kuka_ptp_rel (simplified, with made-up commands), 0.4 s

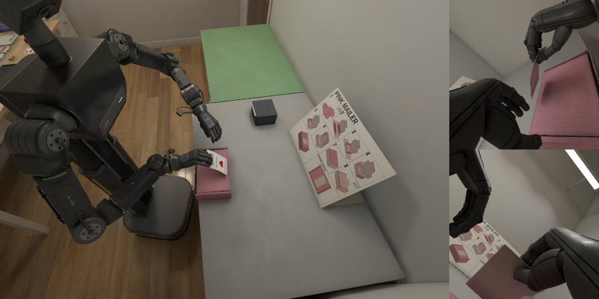R joints 2 30 -54 117 -75 -46 88, 453 -45 161, 83 16 -53, 51 15 85, 0, tips 13 35 104, 17 43 104, 3 42 104, -10 41 101, -23 42 92. L joints 22 47 -49 125 33 -47 18, 435 77 138, 19 -19 -96, -68 68 -27, 35, tips 12 -15 104, 17 -63 105, 3 -63 105, -10 -64 102, -23 -65 91. Torso joints 841. Base. Camera 582 -462 867, -9 55 -83, 99 13 -3

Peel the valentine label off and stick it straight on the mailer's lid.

R: PTP_REL {A1 -1.64, A2 -0.49, A3 -1.28, A4 -3.97, A5 -6.51, A6 -0.54, A7 6.27}
L: GRIP(35.3)
